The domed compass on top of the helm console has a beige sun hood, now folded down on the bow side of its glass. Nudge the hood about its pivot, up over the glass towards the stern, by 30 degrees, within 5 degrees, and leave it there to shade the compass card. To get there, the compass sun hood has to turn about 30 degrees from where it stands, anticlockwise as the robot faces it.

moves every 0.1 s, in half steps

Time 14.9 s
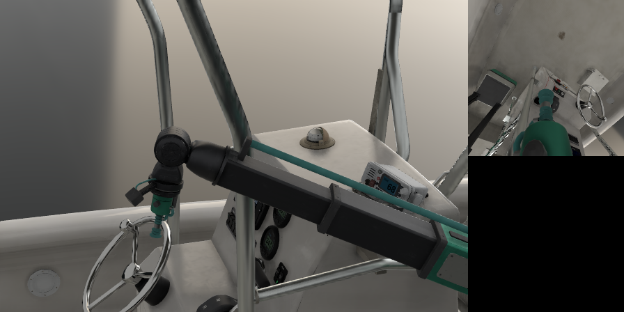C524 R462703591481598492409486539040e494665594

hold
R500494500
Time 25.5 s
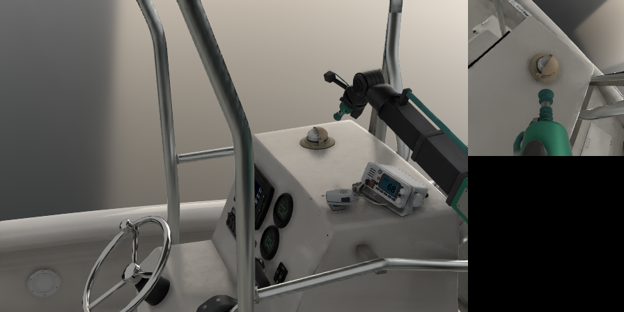C524 R576705764470573562543453577040e603678714

hold
hold
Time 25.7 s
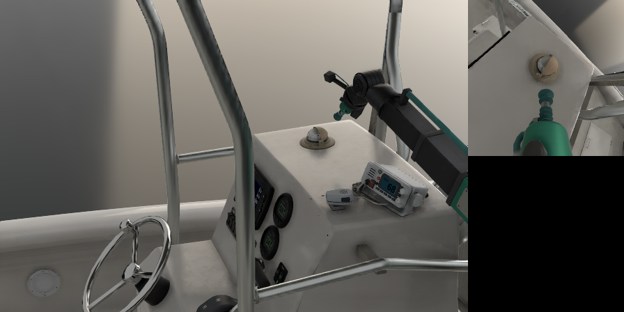C524 R576705764470573561543453577040e603678714

hold
hold
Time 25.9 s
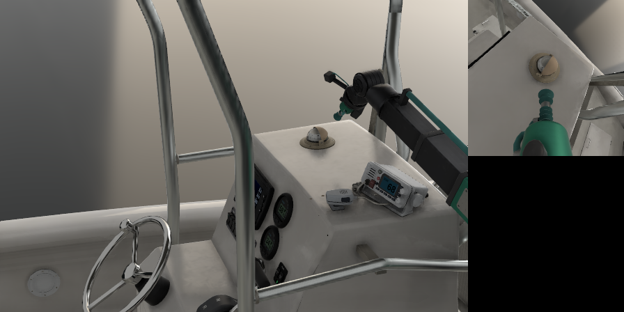C524 R576705764470573561543453577040e603678714

hold
hold
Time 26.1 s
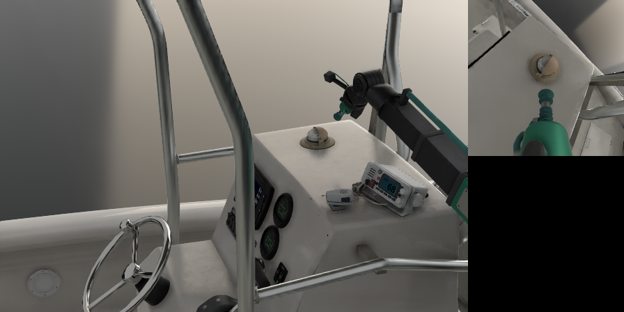C524 R576705764470573561543453577040e603678714

hold
hold
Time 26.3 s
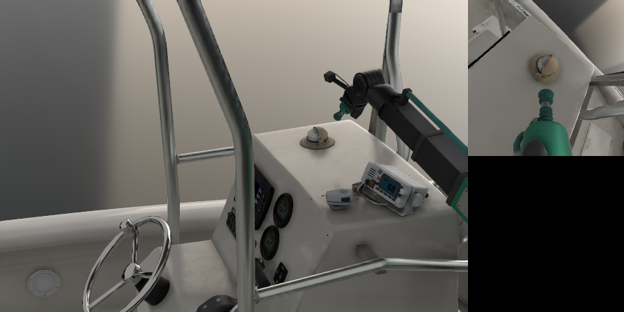C524 R576705764470573561543453577040e603678714

done
